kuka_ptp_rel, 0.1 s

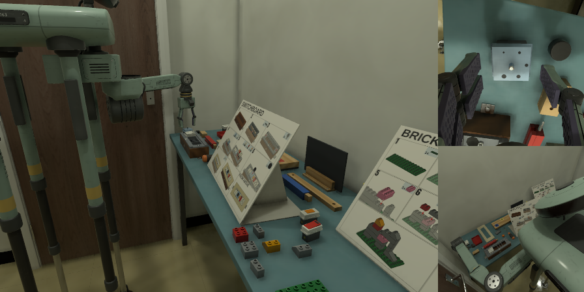R joints -102 93 85 93 86 95 88, 533 448 829, 0 0 -100, 98 19 0, 64. Torso joints 601. Base. Camera 255 -994 1184, 29 90 -32, 95 -31 -1

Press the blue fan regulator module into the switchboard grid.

; hold
